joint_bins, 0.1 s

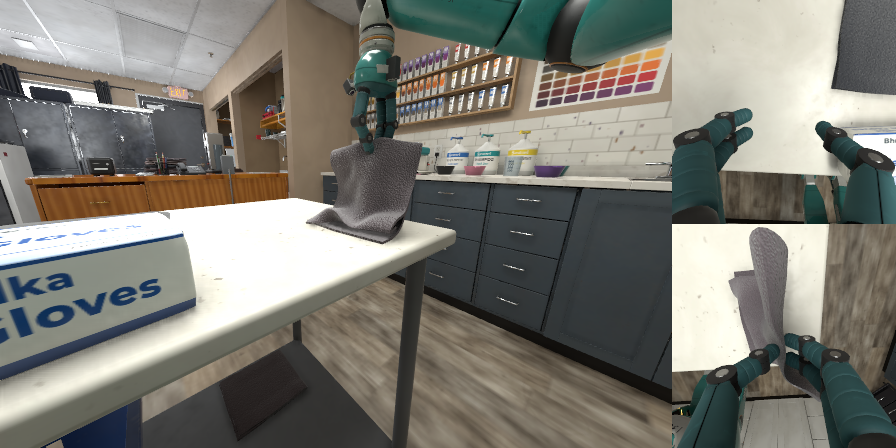R joints 84 93 -34 100 -79 110 -57, 464 -405 1004, 0 -2 -100, 0 -100 2, 3, tips 0 -13 146, 12 7 149, -12 7 147. L joints 89 81 -29 114 -90 106 -36, 499 291 1027, 29 1 -96, 1 -100 0, 70, tips 0 44 146, 12 -42 147, -12 -43 147. Torso joints 390. Head -40 14. Camera 168 -60 965, 74 -63 -25, -65 -76 0

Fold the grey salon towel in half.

132 129 126 127 130 129 128 0 128 128 128 128 128 128 128 128 128 128 128 128 128 128 128 128 141 128 128 128 128 128 128 128 128 128 128 128 128
